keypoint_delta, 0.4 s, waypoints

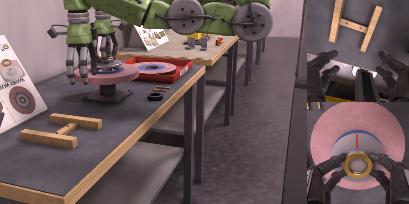R -188 281 1346, 0 100 0, -36 0 -93, 40, tips 18 -28 146, 18 28 146, -18 28 146, -18 -28 146. L -208 258 1005, 0 100 0, 8 0 100, 80, tips 18 48 147, 18 -48 147, -18 -48 147, -18 48 147. Base. Camera 439, -1 33 95, 100 2 0

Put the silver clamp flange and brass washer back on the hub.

R501502500495500485505500513t499529488i502459480m502460482r502540481 L501500500499500495500500504t500500500i500501500m500500500r500499500
